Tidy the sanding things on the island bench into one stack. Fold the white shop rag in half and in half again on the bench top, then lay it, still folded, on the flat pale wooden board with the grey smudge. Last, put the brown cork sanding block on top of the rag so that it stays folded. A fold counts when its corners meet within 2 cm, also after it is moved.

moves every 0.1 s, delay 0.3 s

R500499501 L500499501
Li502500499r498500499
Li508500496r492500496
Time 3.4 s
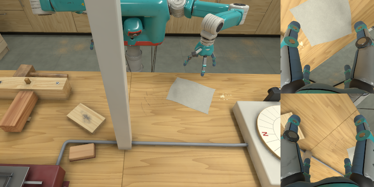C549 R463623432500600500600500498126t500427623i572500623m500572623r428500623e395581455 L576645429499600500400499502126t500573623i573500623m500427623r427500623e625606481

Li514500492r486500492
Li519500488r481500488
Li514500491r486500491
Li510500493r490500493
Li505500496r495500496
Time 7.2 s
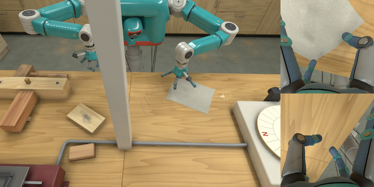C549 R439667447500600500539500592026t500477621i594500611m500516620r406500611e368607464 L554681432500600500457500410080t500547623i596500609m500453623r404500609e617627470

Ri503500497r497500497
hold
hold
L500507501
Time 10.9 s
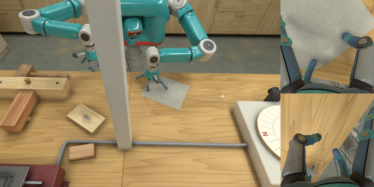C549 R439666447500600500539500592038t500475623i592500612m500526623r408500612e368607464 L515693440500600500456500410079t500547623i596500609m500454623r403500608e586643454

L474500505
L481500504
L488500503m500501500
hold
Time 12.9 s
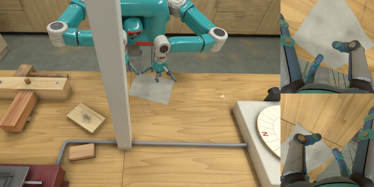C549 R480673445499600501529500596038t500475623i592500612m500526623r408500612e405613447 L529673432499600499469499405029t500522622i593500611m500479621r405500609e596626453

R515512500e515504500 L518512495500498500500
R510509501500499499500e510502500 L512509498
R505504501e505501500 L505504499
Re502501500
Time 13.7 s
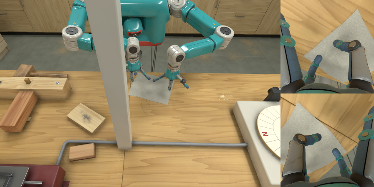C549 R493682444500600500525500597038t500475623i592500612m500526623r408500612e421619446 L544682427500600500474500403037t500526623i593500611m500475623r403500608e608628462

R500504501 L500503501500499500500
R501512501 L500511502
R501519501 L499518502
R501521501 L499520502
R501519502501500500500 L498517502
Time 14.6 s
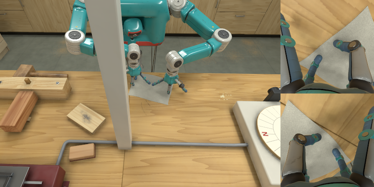C549 R493692444500600501525499597038t500475623i592500612m500526623r408500612e422624446 L543691428500600500475500403037t500526623i593500611m500475623r403500608e607632462

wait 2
Rt500499500 L500500501
R500501501 L500501501
R500502501m500501500 L500502501m500499500
hold
L500503501
Rt500500501
Rt500502500m500497500 Lm500499501
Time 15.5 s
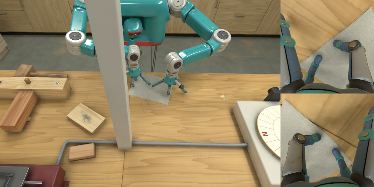C549 R493693444500600500525500597038t500474623i592500612m500525623r408500612e422625446 L543693428500600499476499403037t500526623i593500611m500475623r403500608e607634463

Rt500505498i502500499m500492497r498500498
Rt500506498i498500501m500491497r502500501
Rt500504499i497500502m500495498r503500502
Rt500504499i496500503m500495498 Lt500495500i503500497m500504501
R500501501t500508498i494500504m500489496 L500502501
R500502501t500509497m500487495r499500500 Lt500495500m500504500
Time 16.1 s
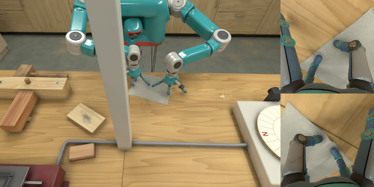C549 R493693444500600500525500597026t500479621i591500613m500518620r411500614e422626446 L543693428500600499476499403038t500525623i593500611m500474623r403500608e607634463

Ri494500504r499500500 Lt500495500m500505500
R501501500t500505498i494500503m500493497 L500503501t500495500
R501501500t500504499i494500503m500495498r501500501 Lt500496500m500504500
R500501501i495500503m500496499 Lt500496501m500504501
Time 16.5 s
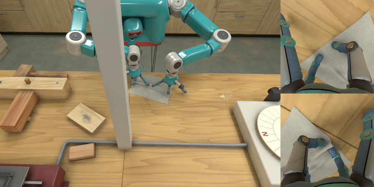C549 R493694445500600500525500597007t500488618i585500617m500508616r414500617e422626447 L543693428500600500476500403028t500520623i593500611m500478623r403500608e607634463

R500502501t500503500i495500502m500496499 Lt500496501
Rt500505500m500494499 L501503501t500496501m500504501
Rt500506499m500493498 Lt500495500m500504500
Rt500507498m500492497 Lt500495500m500504500
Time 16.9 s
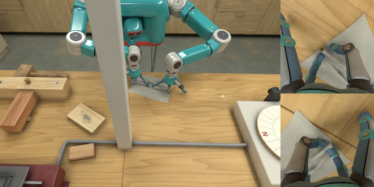C549 R494694444500600500525500597000t500491618i580500620m500505616r415500618e422626447 L543693428500600499476499403017t500514623i593500611m500483623r403500608e607634463

Rt500508498i498500501m500490496 Lt500496500m500504500
Lt500496501m500504501
Lt500497501m500503501
R500503501t500508496m500488493 Lt500496501m500504501
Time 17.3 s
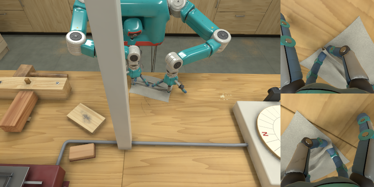C549 R493694444500600500525500597000t500492619i577500621m500505617r415500618e422626447 L543693428500600499476499403006t500508623i593500611m500488622r403500608e607634463

R500503501m500488493 Lt500499500m500502500
R500502501 Lt500494496i502500498m500509495r501500501
L501504501t500488493i499500500m500517490r504500503
L501503501t500484490i497500502m500522486r506500505
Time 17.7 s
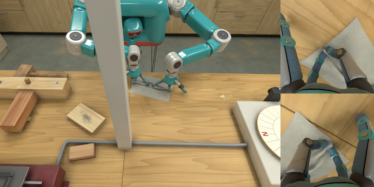C549 R494694444500600500525500597000t500493620i575500622m500506619r415500618e422626447 L543693428500600499476499403000t500504624i593500611m500491624r403500608e607634462

Li496500503
Li497500502r505500504
Li498500501r505500504
Lr506500504
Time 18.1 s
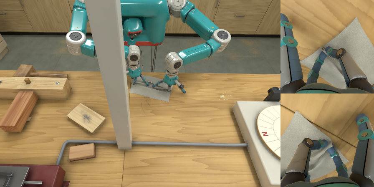C549 R494694444500600500525500597000t500493620i575500622m500506619r415500618e422626447 L543693428500600499476499403000t500503623i588500615m500491623r408500612e607634462

Li501500499r506500504
Lr505500503
Lr505500503
Lr504500502
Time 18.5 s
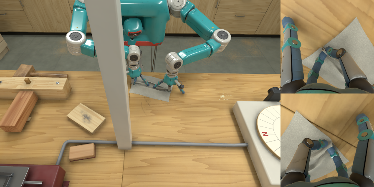C549 R494694444500600500525500597000t500493620i575500622m500506619r415500618e422626447 L543693428500600499476499403000t500503623i582500619m500491623r413500616e607634462

R500501501 L501501501r504500502
R500495501 L501495501r503500502
R500486501 L501486501r503500502
R500475501 L499475501r502500501
R499467502 L499467502r500500499
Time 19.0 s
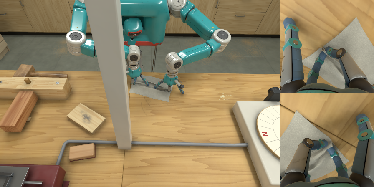C549 R494694444500600500525500597000t500492620i575500622m500506619r415500618e422626447 L543693428500600500476500403000t500503623i581500620m500491623r420500620e607634462

R498462503 L498463503r500500499
R497461503 L497462502r501500500
R495463499 L494464498r503500501
R491471492 L490473491
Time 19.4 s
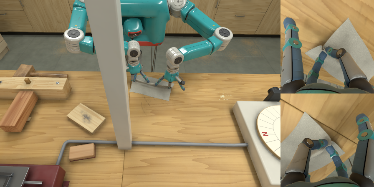C549 R493685445500600500525500597000t500491621i575500622m500504619r415500618e421621446 L543684428500600500476500403000t500503623i581500620m500491623r422500621e607629462

R486491481 L486493481
R483510474 L484511474
R484520471 L485520471
R487523472e493510501 L488522472
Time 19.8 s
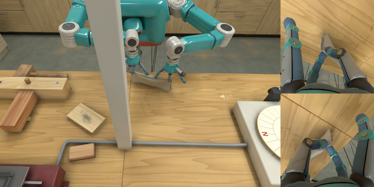C549 R491670444500600500525500597000t500491621i575500622m500504619r415500618e418613445 L540670427500600500476500403000t500503623i581500620m500491623r424500621e605623459

R490525474 L491524474
R491526475 L492526476
R493525478 L493525479500500500500
R494521482499499500500 L495521482
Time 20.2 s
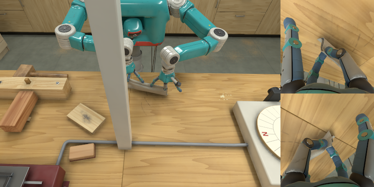C549 R485677432500600501525499597000t500491621i575500622m500504619r415500618e414616446 L534677415500600500476500403000t500503623i581500620m500491623r425500622e596626453

R496516488 L496516487
R497511492 L497511492
R498505496 L498505497
hold
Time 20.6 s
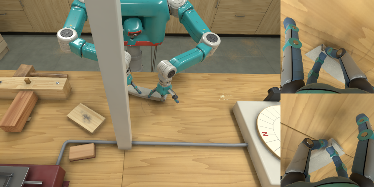C549 R481688422500600501525499597000t500491621i575500622m500504619r415500618e414622446 L531688405500600501476501403000t500503623i581500620m500491623r425500622e588631450

hold
hold
hold
R500499499t500508495i501500500m500491494 L500499498t500486491m500521487r499500500
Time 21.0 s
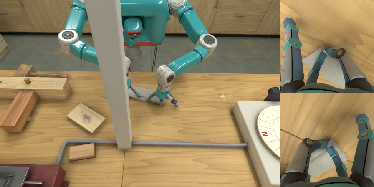C549 R480691419500600500524500597000t500491621i575500622m500504619r415500618e414624446 L530691403500600501476500403000t500503623i581500620m500491623r425500622e585633450

R499499497t500501498i507500497m500500499r496500497 L499498497t500497496i506500496m500510493r493500497
R499499496t500489501i515500491m500514503r495500496 L499498496t500514499i512500491m500492498r487500493
R498498496t500482503i513500492m500522505r490500492 L499498496t500520500i515500489m500483500r485500491
R499497497t500484503i511500493m500521505r491500493 L498498496t500522500i514500489m500480501r487500491
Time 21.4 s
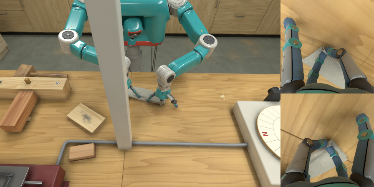C549 R480692419500600500524500597000t500491621i576500621m500504618r415500618e414624446 L530691402500600500476500403000t500504623i581500620m500491623r424500621e585633450

R499496497t500491501i508500494m500513502 L498496497t500513501i509500492m500486502r490500493
R499493498i507500495 L499493498t500505500i503500497m500494501
R499490499t500498500m500503500r499500499 L500490499t500499500i501500499m500499500
R500489500 L500486500t500499500
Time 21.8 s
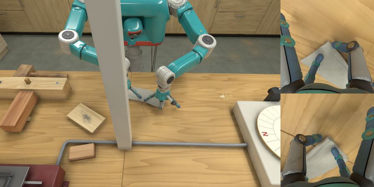C549 R480691417500600500524500597035t500475623i591500613m500523623r406500610e414624446 L529691400500600500476500403034t500524623i594500610m500477623r408500612e583632449

R501488500500501500500 L501482501m500501500r498500498
R502485501500503500500r499500499 L503476503r498500498
R505482501500507500500 L506472505
R510482501500517500500r498500498 L512469510
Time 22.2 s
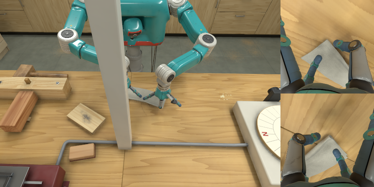C549 R479688416500600500524500597042t500472623i596500609m500527623r405500609e414622446 L529688400500600500476500403039t500526623i596500609m500474623r405500610e583630448

R516483502500527500500 L518468513
R521488502500532500500e520492499 L524472517
R523493502500532501500 L528477520
R524497501499532501500 L531483522
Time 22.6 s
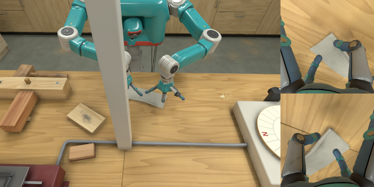C549 R482682416500600500537500593042t500472623i596500609m500528623r405500610e416619446 L532677402500600500476500403038t500526623i596500609m500474623r405500610e587625449

R525499502499533500500 L532488523
R525500502499533500500 L532492524
R524501501500532500500 L533494524
R523501501500532500500 L532495522
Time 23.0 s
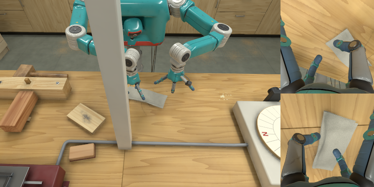C549 R492679417499600500579500562042t500472623i596500609m500528623r405500610e425617446 L545667410500600500475500403038t500526623i596500609m500474623r405500610e600620455

R521501502499533500500 L529496521
R518500502499533500500 L525496518
R515500501499531499500 L521497515
R512499501499526499500e514498503 L515497512
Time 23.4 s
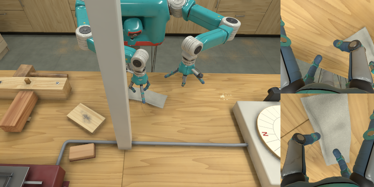C549 R503680417499600501598501518042t500472623i596500609m500528623r405500610e436619447 L559665420500600500476500403038t500526623i596500609m500474623r405500610e613618465

R508499501500520500500 L511498508
R504499501500511500500 L506498505
R501500501500504500500
hold
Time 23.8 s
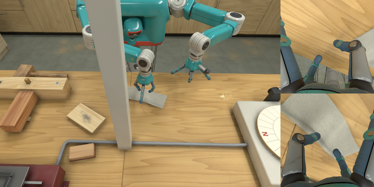C549 R509680417500600500597500476042t500472623i596500609m500528623r405500610e444619450 L567664425500600500476500403038t500526623i596500609m500474623r405500610e621615473

hold
R498507502
R497517502
R497522502500501500500
R498522502
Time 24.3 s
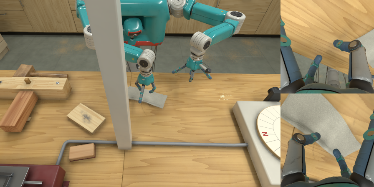C549 R509681417500600500595500469042t500472623i596500609m500528623r405500610e445619450 L568664426500600500476500403038t500526623i596500609m500474623r405500610e622614475

R499517501
R499511501
R500505501
hold
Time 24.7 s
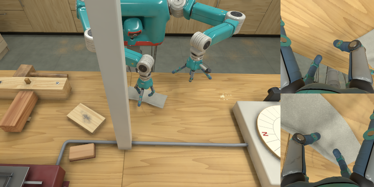C549 R508689417500600500595500469042t500472623i596500609m500528623r405500610e445624451 L568664426500600500476500403038t500526623i596500609m500474623r405500610e622614475

R500499501499501500500
hold
R500498501500500500500
hold
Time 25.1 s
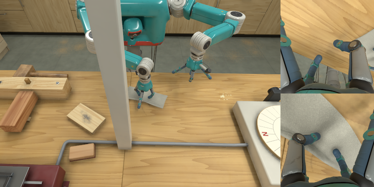C549 R508693417500600500595500469042t500472623i596500609m500527623r405500610e445626451 L568664426500600500476500403038t500526623i596500609m500474623r405500610e622614475

hold
R500499501
R500501501
R500502501
R500503501
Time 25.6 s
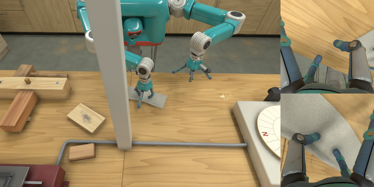C549 R508693418500600500595500468042t500472623i596500609m500527623r405500610e445626451 L568664426500600500476500403038t500526623i596500609m500474623r405500610e622614475

hold
hold
Rt500504500m500497501
Rt500505500
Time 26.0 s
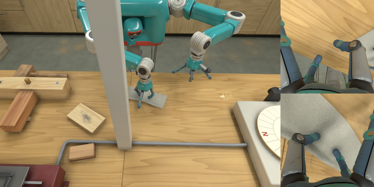C549 R508693417500600500595500468042t500472623i596500609m500527623r405500610e445627451 L568664426500600500476500403038t500526623i596500609m500474623r405500610e622614475

R499503501t500505500m500496500
Rt500505500m500496500
Rt500505500m500496500
Rt500504500m500496500
Rt500504501m500497501
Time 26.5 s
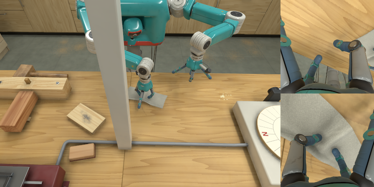C549 R508693417500600500595500468034t500477623i596500609m500524623r405500610e445627451 L568664426500600500476500403038t500526623i596500609m500474623r405500610e622614475

Rt500504501m500497501
Rt500504501m500497501
Rt500505500m500496500
R500503501t500505500m500496500
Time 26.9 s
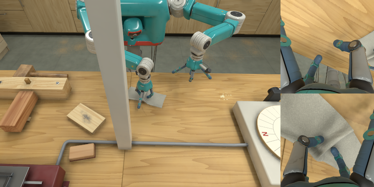C549 R508693417500600500595500468025t500482623i596500609m500520622r405500610e445627451 L568664426500600500476500403038t500526623i596500609m500474623r405500610e622614475

Rt500505500m500496500
Rt500504500m500496500
Rt500504501m500496501r499500499
Rt500504501m500497501
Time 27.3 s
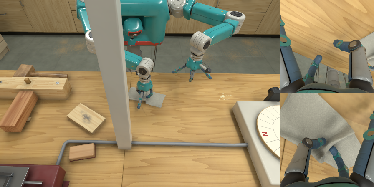C549 R508693418500600500595500468013t500489623i596500609m500515622r405500610e445627451 L568664426500600500476500403038t500526623i596500609m500474623r405500610e622614475

Rt500504501m500496501
Rt500505500m500495500
Rt500500499m500495500
Rt500505497m500494497
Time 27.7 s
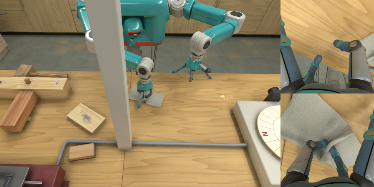C549 R508693418500600500595500468004t500494623i596500609m500511623r406500610e445627451 L568664426500600500476500403038t500526623i596500609m500474623r405500610e622614475

R499503501t500511494i497500503m500486492r501500500
Rt500516491i495500504m500481488r503500503
R499503501t500516490i495500504m500479486r505500504
Ri495500504r505500504
Ri495500504m500479487r505500503
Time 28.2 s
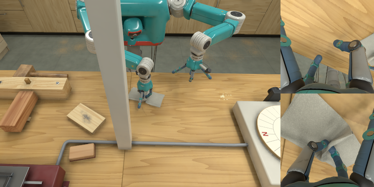C549 R508693418500600500595500468001t500495624i596500609m500510623r406500611e445626451 L568664426500600500476500403038t500526623i596500609m500474623r405500610e622614475

Ri495500504r504500503
Ri494500504r503500502
Rr504500503
R500498500r502500501
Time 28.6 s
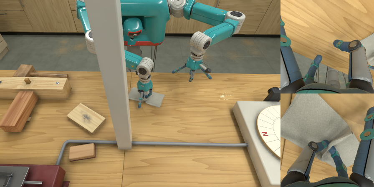C549 R508693418500600500595500468000t500496623i590500614m500510623r413500616e445626451 L568664426500600500476500403038t500526623i596500609m500474623r405500610e622614475

R500494501i496500502
R500488501i496500502r499500499
R500477501i496500502
R501468500i496500502
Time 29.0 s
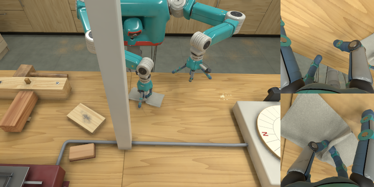C549 R508692417500600500595500468000t500496623i584500618m500510623r417500619e445626451 L568664426500600500476500403038t500526623i596500609m500474623r405500610e622614475

R501462500i496500502
R502459500
R502458500i497500501
R499460501
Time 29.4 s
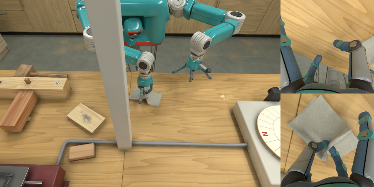C549 R508682417500600500595500468000t500496623i579500620m500510623r419500620e444622450 L568664426500600500476500403038t500526623i596500609m500474623r405500610e622614475

R487475506e481485494
R474494510
R466510511
R466519512
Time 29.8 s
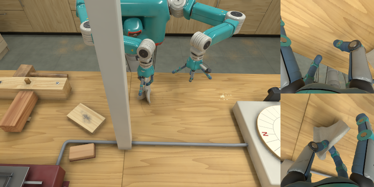C549 R508666418500600500595500468000t500496623i575500622m500510623r419500620e443613449 L568664426500600500476500403038t500526623i596500609m500474623r405500610e622614475

R469523512
R470525511
R471527510
R473528510
